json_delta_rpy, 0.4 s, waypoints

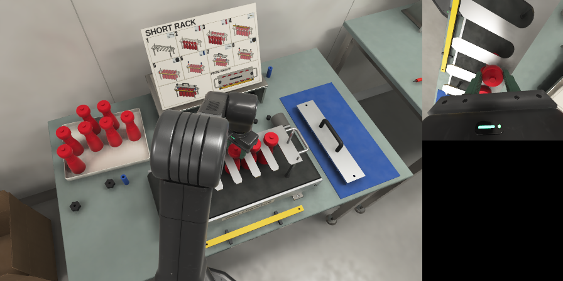R 392 -375 225, 0 0 -100, 94 35 0, 48. Base. Camera 40 -63 1082, 42 -26 -87, -51 -86 1

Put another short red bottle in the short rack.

{"arm": {"position": {"x": -0.1, "y": -0.5, "z": 0.2}, "rotation": {"roll": 0.0, "pitch": -0.1, "yaw": 0.0}, "grip": 0.54}, "base": {"forward": 0.0, "left": 0.1, "turn_left": 0.0}}
